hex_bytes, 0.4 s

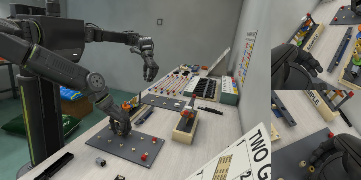R -37 356 558, 0 100 0, 100 0 -10, 18, tips 12 24 104, 20 55 105, 5 54 106, -8 34 56, -18 33 50. L 75 240 879, -12 99 -7, -52 0 85, 18, tips 13 -24 104, 20 -55 106, 5 -55 105, -8 -34 55, -18 -33 50. Base. Camera 377, 2 33 95, 100 -6 0

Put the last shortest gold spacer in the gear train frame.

804802817800800800C95800800800800800800800800800800800800800800800800800800800800800C6D800800800800800800800800800800800800800800800800800800
